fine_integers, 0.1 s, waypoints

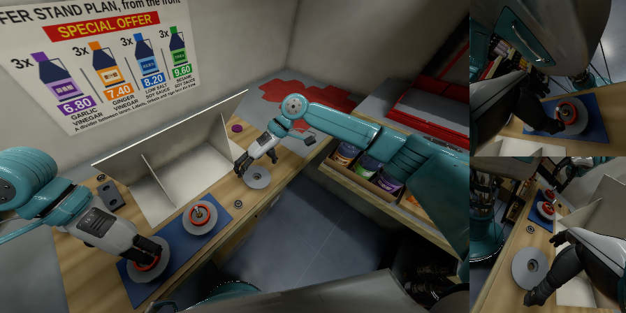R 459 -143 72, 0 0 -100, -23 97 0, 96, tips 15 -19 119, 22 113 120, 4 113 122. L 249 179 139, 2 3 -100, 45 89 4, 68, tips 15 -5 124, 21 -88 125, 4 -88 125. Base. Camera 130 -13 527, 65 -11 -75, -16 -99 0
45933,-14348,7244,3680,-31152,-5,9600,1505,-1947,11902,2166,11306,12023,385,11340,12151,24921,17887,13872,7240,30485,544,6803,1516,-519,12446,2113,-8839,12539,397,-8806,12512,0,0,0

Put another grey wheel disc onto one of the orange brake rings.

45616,-14398,6102,3550,-31182,26,9600,1511,-1972,11890,2155,11280,12067,392,11411,12154,24917,17866,13829,7241,30479,331,6820,1524,-457,12448,2107,-8812,12535,401,-8828,12514,-15,-55,10
